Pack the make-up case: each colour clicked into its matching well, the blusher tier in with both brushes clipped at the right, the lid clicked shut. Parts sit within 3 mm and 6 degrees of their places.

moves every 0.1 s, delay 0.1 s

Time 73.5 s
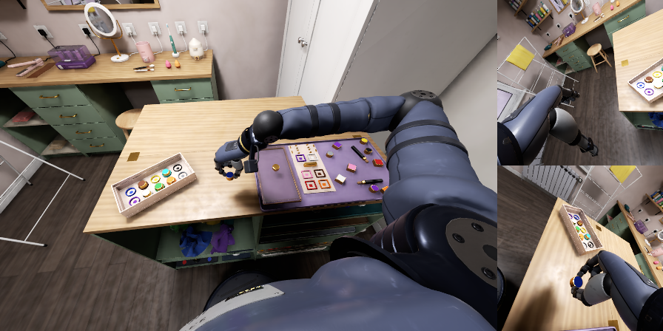C552 R484611328500600500403500522010t515531624i516566625m507545563r489543556l478542551e587556330 L373557268500600500560500420096t515512623i521394624m504394625r487393622l472396602e373548179

R447500497e444503515
R447499496e447501511
R447500496e447501507
R447500497e448501503
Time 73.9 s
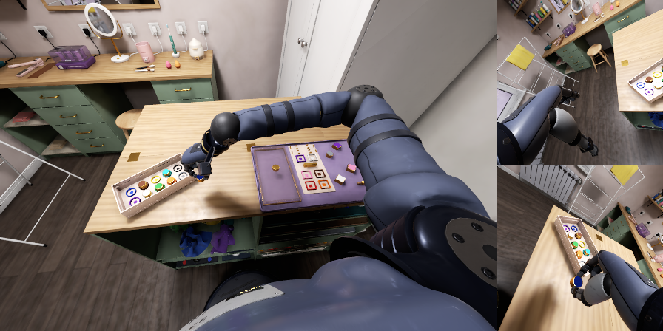C551 R458611327500600500403500522010t515531624i516566625m507545563r489543556l478542551e557557338 L373557268500600500560500420096t515512623i521394624m504394625r487393622l472396602e373548179

R447499497
R447499497
R447500497
R447500497
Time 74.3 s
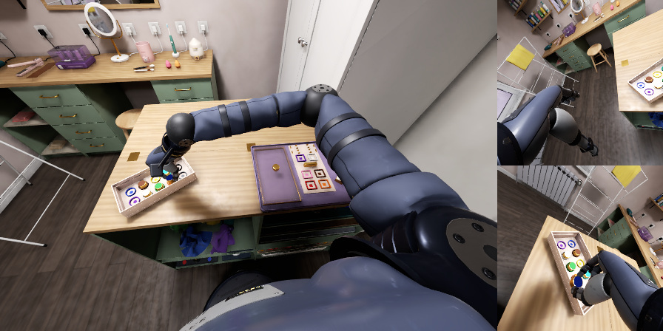C552 R434611325501600500403501522010t515531624i516566625m507545563r489543556l478542551e534557336 L373557268500600500560500420096t515512623i521394624m504394625r487393622l472396602e373548179

R447500497e450501484
R448502497e450502480
R450504498e453503477
R458507498
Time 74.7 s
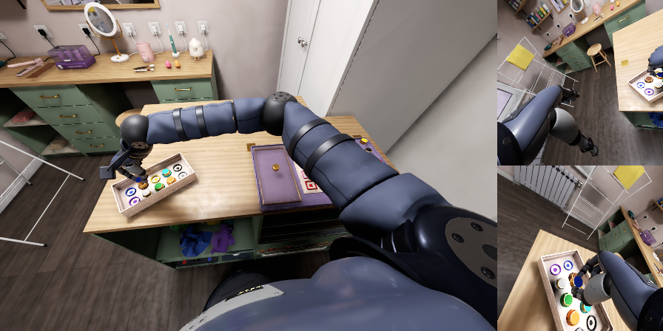C552 R414611324501600500403501522010t515531624i516566625m507545563r489543556l478542551e517558330 L373557268500600500560500420096t515512623i521394624m504394625r487393622l472396602e373548179

R469509499
R483509501
R494507502
R499504501
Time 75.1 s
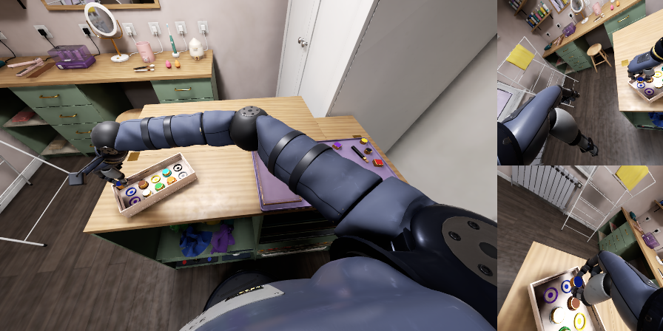C551 R400615323501600500403501522010t515531624i516566625m507545563r489543556l478542551e503561322 L373557268500600500560500420096t515512623i521394624m504394625r487393622l472396602e373548180

hold
hold
hold
R502509502500500501500t502513496i502486496
